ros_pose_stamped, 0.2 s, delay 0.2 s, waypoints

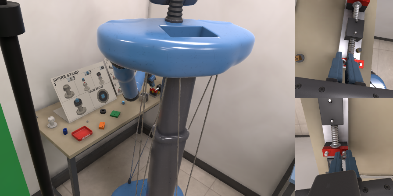R 688 -265 937, 1 0 -100, 72 70 0, 12. L 586 -120 938, 28 -41 -87, -83 -56 0, 12. Base. Camera -890 380 1782, 81 -26 -53, -26 -96 8
right_pose: {position: {x: 0.6877, y: -0.2649, z: 0.9369}, orientation: {x: 0.389, y: 0.921, z: 0.001, w: 0.003}}
right_gripper: {position: 0.0122}
left_pose: {position: {x: 0.5861, y: -0.1203, z: 0.9378}, orientation: {x: 0.852, y: -0.455, z: 0.228, w: 0.120}}
left_gripper: {position: 0.0121}
base: {forward: 0.0000, left: 0.0000, turn_left: 0.000}

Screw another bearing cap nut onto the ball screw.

right_pose: {position: {x: 0.6877, y: -0.2649, z: 0.9269}, orientation: {x: 0.393, y: 0.919, z: 0.001, w: 0.003}}
right_gripper: {position: 0.0000}
left_pose: {position: {x: 0.5861, y: -0.1203, z: 0.9258}, orientation: {x: 0.852, y: -0.455, z: 0.229, w: 0.119}}
left_gripper: {position: 0.0002}
base: {forward: 0.0001, left: 0.0004, turn_left: 0.000}
